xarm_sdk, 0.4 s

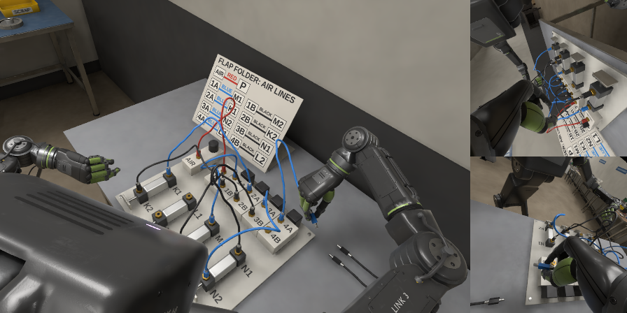R 457 -291 173, -16 -8 -98, -47 88 0, 2, tips 14 34 124, 16 57 125, 6 45 62, -10 43 56, -22 42 51. L 505 280 177, 71 -62 -34, 66 76 0, 11, tips 15 -28 124, 15 -66 125, 6 -43 74, -10 -40 66, -21 -39 60. Base. Camera -16 -129 826, 70 8 -71, 17 -98 6
right.set_servo_cartesian([457.0, -291.5, 172.7, 179.9, -10.2, -151.7])
right.set_gripper_position(15)
right.move_thumb(14.3, 34.4, 124.2)
right.move_index(15.9, 57.3, 125.2)
right.move_middle(6.2, 44.9, 62.5)
right.move_ring(-10.0, 42.9, 55.5)
right.move_little(-22.5, 41.8, 50.9)
left.set_servo_cartesian([504.9, 279.9, 176.7, 179.2, 70.2, 138.3])
left.set_gripper_position(100)
left.move_thumb(15.2, -28.2, 124.3)
left.move_index(15.2, -65.6, 125.1)
left.move_middle(6.5, -43.4, 73.8)
left.move_ring(-10.2, -39.9, 65.8)
left.move_little(-21.1, -39.1, 59.9)
base.move(0.0, 0.0, 0.0)

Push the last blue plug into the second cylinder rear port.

right.set_servo_cartesian([480.5, -245.5, 212.1, 180.0, -11.3, -159.2])
right.set_gripper_position(0)
right.move_thumb(16.0, 49.4, 119.2)
right.move_index(18.2, 43.6, 120.0)
right.move_middle(6.2, 45.0, 62.4)
right.move_ring(-10.0, 42.8, 55.3)
right.move_little(-22.1, 41.8, 51.1)
left.set_servo_cartesian([505.0, 279.9, 176.6, 179.1, 70.2, 138.3])
left.set_gripper_position(101)
left.move_thumb(15.2, -28.3, 124.3)
left.move_index(15.2, -65.4, 125.1)
left.move_middle(6.4, -43.7, 73.8)
left.move_ring(-10.3, -39.8, 65.9)
left.move_little(-21.2, -39.1, 60.0)
base.move(-0.1, -0.1, 0.0)
